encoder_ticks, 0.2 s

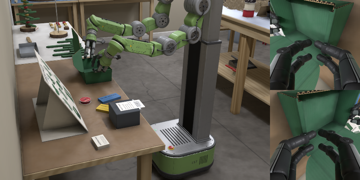R joints 7 8 51 49 76 -108 -48, 646 -96 927, 34 63 -70, 1 74 67, 2, tips 18 -4 142, 18 14 147, -18 15 147, -18 -11 145. L joints 8 13 48 46 78 -110 -50, 654 106 928, 30 -64 -70, 3 74 -67, 4, tips 18 5 142, 18 -15 147, -18 -14 146, -18 12 145. Torso joints 675. Base. Camera 1092 1734 1574, -35 -84 -42, -92 38 1
2123,2140,2628,2610,2910,824,1507,2,18,-4,142,18,14,147,-18,15,147,-18,-11,145,2139,2199,2597,2566,2941,793,1475,4,18,5,142,18,-15,147,-18,-14,146,-18,12,145,675,0,0,2048

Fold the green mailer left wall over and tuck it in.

2116,2141,2633,2605,2911,818,1521,21,19,-23,149,18,15,146,-18,15,147,-18,-16,147,2133,2201,2603,2563,2941,787,1490,21,19,22,149,18,-15,147,-18,-15,146,-18,16,147,674,0,0,2048
